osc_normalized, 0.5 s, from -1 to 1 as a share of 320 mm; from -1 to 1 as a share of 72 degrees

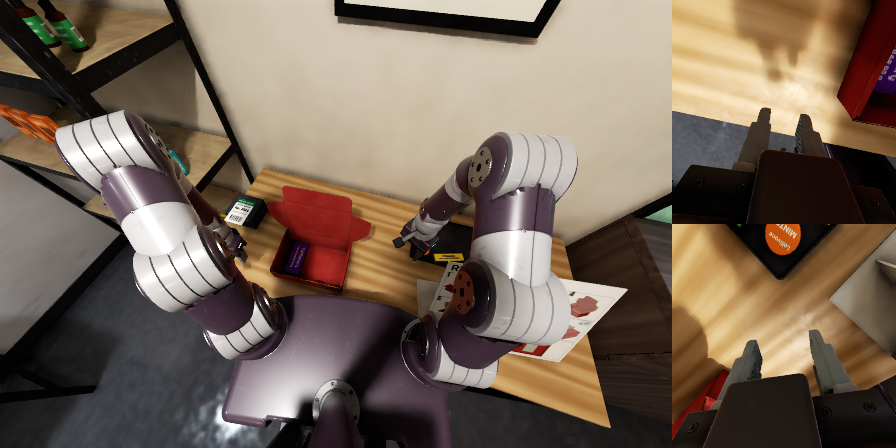R 362 -194 128, 0 2 -100, -69 -73 -1, 54. L 268 364 128, 0 0 -100, -12 -99 -1, 30. Base. Camera 10 9 807, 53 7 -85, 12 -99 0

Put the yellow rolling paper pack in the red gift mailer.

[0.145, -0.416, -0.017, 0.005, -0.002, -0.388, -0.04, 0.001, -0.001, 0.000, 0.000, 0.000, 0.000, 0.37, 0.000, 0.000, 0.000]
